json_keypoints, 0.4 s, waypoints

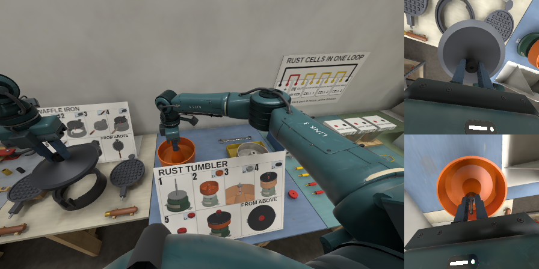R 553 -33 179, 1 0 -100, -100 8 -1, 16. L 497 306 289, 1 0 -100, -1 -100 0, 27. Base. Head -16 41. Camera 111 -23 616, 73 -21 -66, -27 -96 0
{"right": {"points": [552.0, -32.2, 299.2, 570.8, -34.1, 179.3, 534.7, -31.3, 179.0]}, "left": {"points": [495.8, 306.3, 409.1, 496.8, 282.3, 289.2, 497.1, 329.4, 289.0]}, "base": [0.0, 0.0, 0.000], "head": [-0.278, 0.715]}

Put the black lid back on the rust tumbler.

{"right": {"points": [552.5, -33.4, 299.2, 578.6, -36.6, 179.4, 527.7, -31.3, 179.1]}, "left": {"points": [495.7, 306.3, 409.5, 496.7, 295.1, 289.5, 496.9, 316.5, 289.4]}, "base": [-0.1, 0.0, 0.000], "head": [-0.278, 0.713]}
